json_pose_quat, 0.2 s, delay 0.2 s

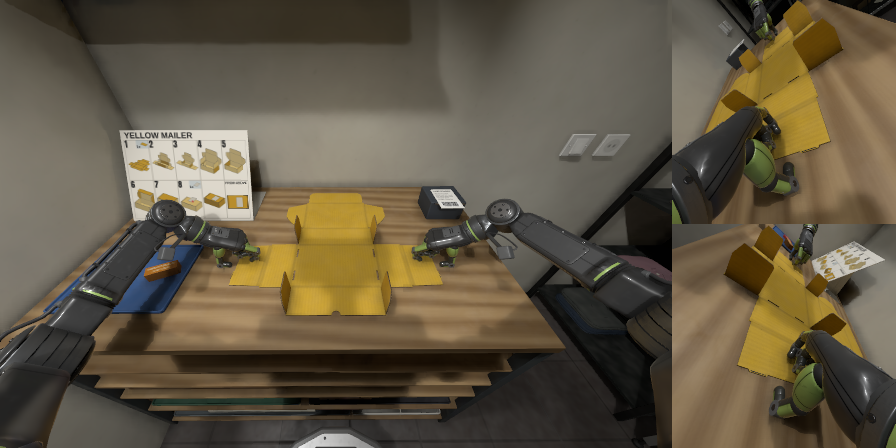R 527 -270 -1, 2 10 -99, 21 97 10, 30, tips 16 15 107, 16 78 108, 6 44 74, -10 40 66, -22 39 60. L 526 269 -1, 2 -9 -100, -21 97 -9, 30, tips 16 -15 107, 16 -78 108, 7 -43 74, -10 -40 66, -21 -39 60. Base. Head 0 40. Camera 106 0 503, 77 0 -64, 0 -100 0
{"right": {"position": [0.527, -0.270, -0.001], "rotation": [0.003, 0.107, 0.993, 0.050], "gripper": 0.030, "thumb": [0.016, 0.015, 0.107], "index": [0.016, 0.078, 0.108], "middle": [0.006, 0.044, 0.074], "ring": [-0.010, 0.040, 0.066], "little": [-0.022, 0.039, 0.060]}, "left": {"position": [0.526, 0.269, -0.001], "rotation": [0.007, -0.107, 0.993, -0.046], "gripper": 0.030, "thumb": [0.016, -0.015, 0.107], "index": [0.016, -0.078, 0.108], "middle": [0.007, -0.043, 0.074], "ring": [-0.010, -0.040, 0.066], "little": [-0.021, -0.039, 0.060]}, "base": [0.000, 0.000, 0.000], "head": [-0.001, 0.697]}

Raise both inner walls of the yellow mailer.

{"right": {"position": [0.527, -0.247, 0.003], "rotation": [0.000, 0.106, 0.993, 0.060], "gripper": 0.031, "little": [-0.021, 0.039, 0.060]}, "left": {"position": [0.528, 0.246, 0.005], "rotation": [0.004, -0.107, 0.993, -0.059]}}
